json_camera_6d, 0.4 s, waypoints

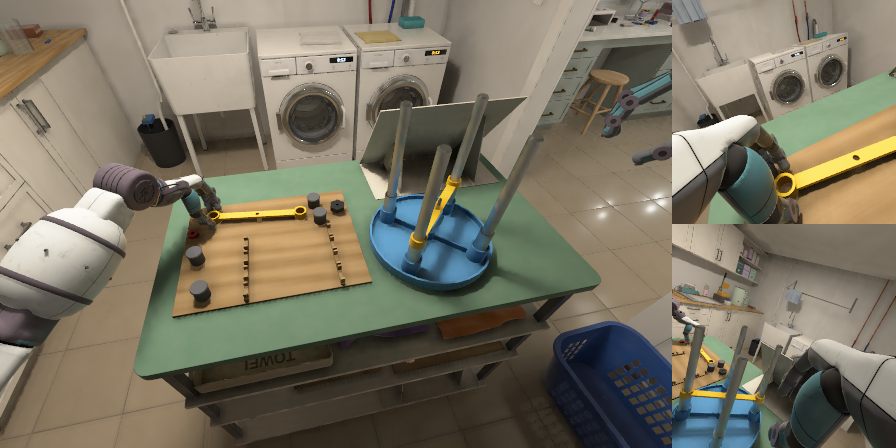R 490 -139 506, -37 53 76, -49 -81 33, 41, tips 21 27 153, 30 88 155, 6 89 154. L -343 -27 841, 29 62 73, 10 74 -67, 41, tips 21 -27 153, 30 -88 154, 6 -89 154. Base. Head 6 46. Camera 618, 0 -70 -72
{"right": {"position": [0.490, -0.139, 0.506], "rotation": [-0.789, 0.254, -0.559, -0.491, -0.807, 0.327], "gripper": 0.041, "thumb": [0.021, 0.027, 0.153], "index": [0.030, 0.088, 0.155], "middle": [0.006, 0.089, 0.154]}, "left": {"position": [-0.343, -0.027, 0.841], "rotation": [0.953, -0.266, -0.146, 0.104, 0.738, -0.667], "gripper": 0.041, "thumb": [0.021, -0.027, 0.153], "index": [0.030, -0.088, 0.154], "middle": [0.006, -0.089, 0.154]}, "base": [0.000, 0.000, 0.000], "head": [0.101, 0.799]}

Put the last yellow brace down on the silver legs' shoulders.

{"right": {"position": [0.490, -0.139, 0.506], "rotation": [-0.789, 0.254, -0.559, -0.491, -0.807, 0.327], "gripper": 0.041, "thumb": [0.022, 0.027, 0.153], "index": [0.030, 0.088, 0.154], "middle": [0.006, 0.088, 0.154]}, "left": {"position": [-0.342, -0.025, 0.843], "rotation": [0.953, -0.264, -0.146, 0.100, 0.734, -0.672], "gripper": 0.040, "thumb": [0.021, -0.029, 0.153], "index": [0.030, -0.087, 0.154], "middle": [0.005, -0.087, 0.155]}, "base": [0.000, 0.000, 0.000], "head": [0.100, 0.798]}
